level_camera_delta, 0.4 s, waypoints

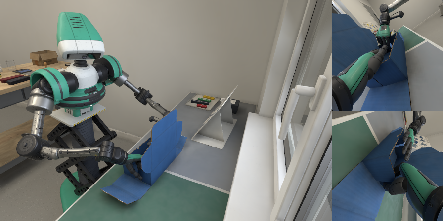R -86 680 712, 47 85 -25, 47 0 88, 0, tips 16 39 124, 23 52 125, 7 50 124, -10 42 56, -22 41 51. L -23 693 904, -12 89 -45, 23 46 86, 27, tips 54 -105 74, 26 -140 101, 4 -154 102, -17 -145 97, -40 -123 85. Base. Camera 710, 2 44 90, 100 -3 0

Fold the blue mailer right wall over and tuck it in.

R500507498500500501500t505523490i498491496m499488494r500499500l501499501 L500512496504499518500t501500501i501497496m500501500r500500500l500500501 B500500500
